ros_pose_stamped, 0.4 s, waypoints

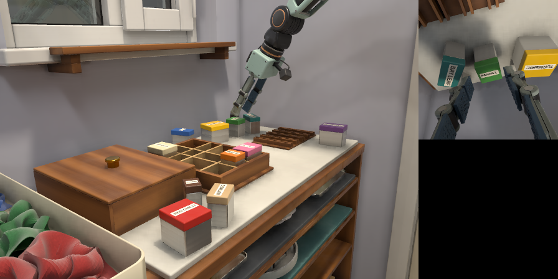R 703 -195 887, 50 1 -86, -2 100 -1, 51. Camera 112 670 1080, 62 -74 -27, -77 -64 -3
pose: {position: {x: 0.7026, y: -0.1953, z: 0.8866}, orientation: {x: -0.012, y: 0.966, z: 0.000, w: 0.260}}
gripper: {position: 0.0511}

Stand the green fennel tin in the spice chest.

pose: {position: {x: 0.7219, y: -0.1946, z: 0.8546}, orientation: {x: -0.011, y: 0.965, z: 0.002, w: 0.262}}
